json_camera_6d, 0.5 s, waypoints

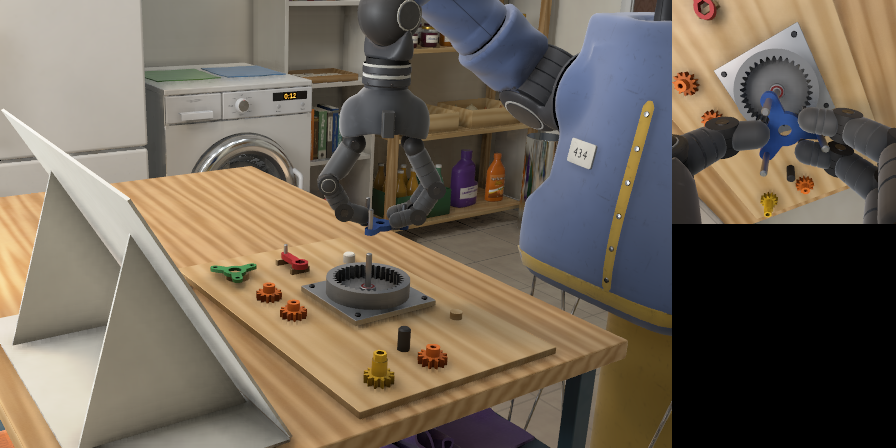R 56 -1 1069, -3 95 30, 100 1 5, 21, tips 0 -23 158, 15 21 159, -15 21 159. Camera 450, 3 -95 -31
{"arm": {"position": [0.056, -0.001, 1.069], "rotation": [-0.044, -0.301, 0.953, 0.999, 0.014, 0.050], "gripper": 0.021, "thumb": [0.000, -0.023, 0.158], "index": [0.015, 0.021, 0.159], "middle": [-0.015, 0.021, 0.159]}}

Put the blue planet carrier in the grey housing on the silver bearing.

{"arm": {"position": [0.044, 0.025, 1.089], "rotation": [-0.069, -0.312, 0.948, 0.997, 0.006, 0.075], "gripper": 0.007, "thumb": [0.000, -0.018, 0.155], "index": [0.015, 0.016, 0.158], "middle": [-0.015, 0.016, 0.158]}}
